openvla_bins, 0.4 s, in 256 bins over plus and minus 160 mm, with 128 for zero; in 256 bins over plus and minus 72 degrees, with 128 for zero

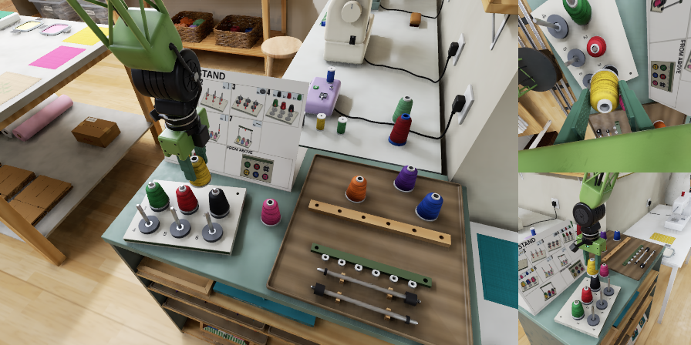R -142 -6 704, 6 68 73, 35 -70 62, 45. Camera 683, -6 -68 -73

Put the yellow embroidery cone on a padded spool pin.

66 141 119 128 128 128 90
